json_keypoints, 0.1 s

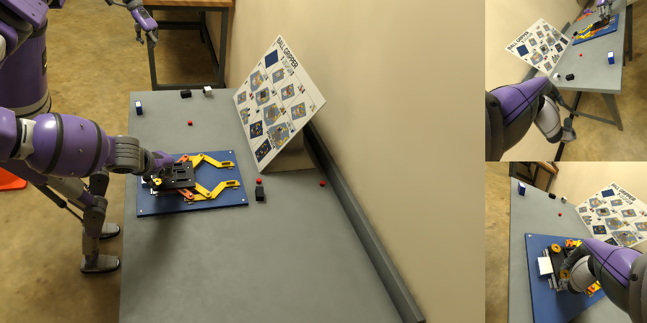R 342 -362 891, -1 0 -100, 66 75 0, 11, tips 15 33 124, 24 60 125, 6 58 123, -10 42 57. L 326 311 957, -1 0 -100, -70 72 0, 17, tips 17 -25 107, 17 -69 108, 6 -44 74, -10 -40 66. Base. Camera 383 -973 1575, 22 68 -70, 97 -21 10
{"right": {"points": [343.2, -362.6, 1010.8, 332.4, -373.9, 890.8, 352.6, -350.9, 890.7], "thumb": [15.0, 33.3, 123.5], "index": [23.6, 59.9, 125.2], "middle": [6.2, 57.9, 123.5], "ring": [-9.9, 42.0, 56.7]}, "left": {"points": [327.3, 311.4, 1077.1, 313.1, 323.9, 957.2, 338.7, 297.7, 957.0], "thumb": [17.4, -24.7, 106.5], "index": [16.9, -69.1, 107.8], "middle": [6.4, -43.5, 74.5], "ring": [-10.0, -40.4, 65.9]}, "base": [0.0, 0.0, 0.000]}

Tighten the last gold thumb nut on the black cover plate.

{"right": {"points": [343.8, -361.4, 1010.8, 335.7, -368.4, 890.8, 351.3, -355.9, 890.7], "thumb": [17.0, 50.4, 117.7], "index": [21.5, 49.2, 121.4], "middle": [5.3, 53.1, 121.2], "ring": [-9.9, 42.3, 56.3]}, "left": {"points": [327.8, 311.1, 1077.0, 313.5, 323.8, 957.1, 339.2, 297.5, 956.9], "thumb": [17.6, -24.2, 106.5], "index": [16.6, -69.1, 107.8], "middle": [6.3, -43.9, 74.5], "ring": [-10.0, -40.7, 65.4]}, "base": [-0.1, 0.0, 0.000]}
